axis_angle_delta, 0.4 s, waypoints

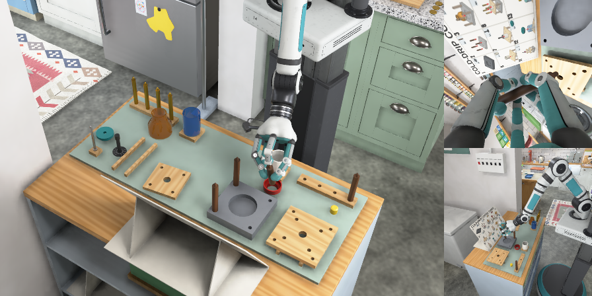R 560 392 223, 66 42 -62, -63 76 -15, 19, tips 0 -15 147, 20 -8 147, 11 20 147, -10 10 149, -25 -8 109. Base. Camera 1360 1018 1333, -50 -50 -71, -72 69 2

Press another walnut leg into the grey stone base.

position: 2.1 0.0 0.1; rotation: 0.29 -0.53 -0.79 13.4; gripper: 1.7; thumb: 0.0 0.0 0.0; index: 0.5 0.2 0.0; middle: 0.0 -0.3 -0.1; ring: 0.0 -0.2 -0.1; little: -0.1 0.0 0.0
base: 0.0 0.0 0.0
